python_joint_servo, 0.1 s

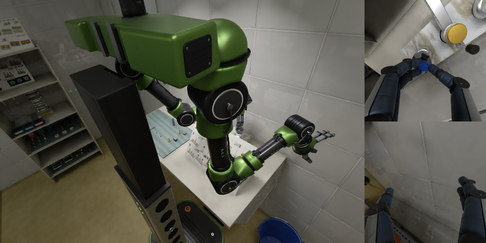R joints 24 -1 120 -6 -99 -5, 539 -437 294, 78 -37 -50, 51 -9 86, 126, tips 0 -75 146, 12 74 147, -12 74 147. L joints -29 25 73 -35 -86 -110, 598 1 174, -4 -4 -100, 73 68 -5, 11, tips 0 14 144, 12 -15 146, -12 -14 146. Torso joints 770. Base. Camera -224 -471 939, 48 63 -61, 73 -67 -12
right.servo_j([0.411, -0.024, 2.099, -0.100, -1.725, -0.093])
right.gripper.move(0.126)
right.move_thumb(0.000, -0.075, 0.146)
right.move_index(0.012, 0.074, 0.147)
right.move_middle(-0.012, 0.074, 0.147)
left.servo_j([-0.500, 0.438, 1.282, -0.610, -1.499, -1.912])
left.gripper.move(0.011)
left.move_thumb(0.000, 0.014, 0.144)
left.move_index(0.012, -0.015, 0.146)
left.move_middle(-0.012, -0.014, 0.146)
torso.move(0.770)
base.move(0.000, 0.000, 0.000)

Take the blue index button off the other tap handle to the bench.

right.servo_j([0.410, -0.024, 2.100, -0.101, -1.725, -0.092])
left.servo_j([-0.391, 0.354, 1.445, -0.580, -1.504, -2.048])
left.gripper.move(0.000)
left.move_thumb(0.000, -0.002, 0.137)
left.move_index(0.012, -0.002, 0.140)
left.move_middle(-0.012, -0.001, 0.140)
